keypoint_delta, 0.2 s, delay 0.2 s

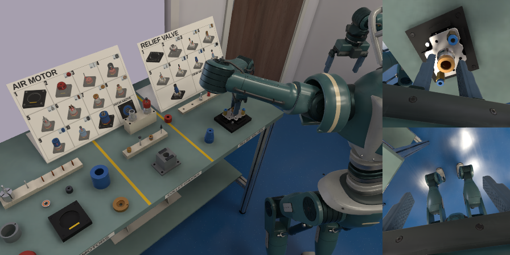R 623 678 1052, 0 100 0, 99 0 11, 110. L 225 852 999, 0 100 0, -12 0 99, 34. Base. Camera 920, 4 70 72, 100 -5 0

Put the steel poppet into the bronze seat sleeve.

R500500500 L493477510499500505500500496 B500500500
